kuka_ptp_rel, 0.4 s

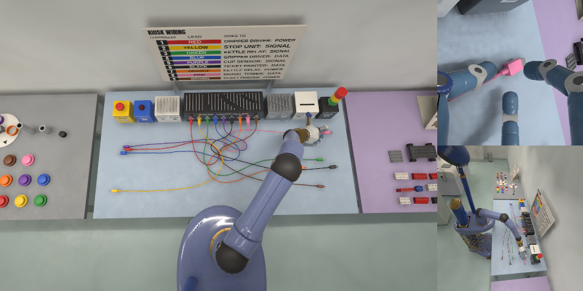R joints 33 64 2 84 64 -34 23, 572 -467 40, 28 -76 -59, -71 -58 40, 32, tips 0 -24 147, 21 12 147, -21 12 147. Torso joints 591. Base. Camera 189 39 1264, 26 0 -97, -3 -100 0

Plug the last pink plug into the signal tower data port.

PTP_REL {A1 2.74, A2 5.82, A3 -1.19, A4 -8.44, A5 -3.68, A6 4.94, A7 -0.85}
GRIP(34.4)
